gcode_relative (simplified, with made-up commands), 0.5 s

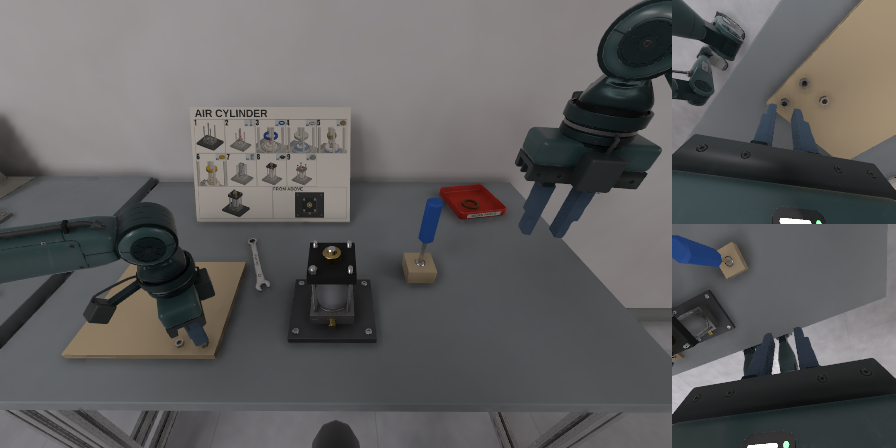R 420 -274 256, 0 0 -100, -17 -99 0, 28. L 391 228 58, 0 0 -100, 87 50 0, 22. Base. Head 0 38. Camera 116 0 495, 79 0 -62, 0 -100 0

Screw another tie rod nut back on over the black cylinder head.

T2 G91 G1 X-0.3 Y1.3 Z-28.6 A0.0 B-0.1 C-2.5 S22.2
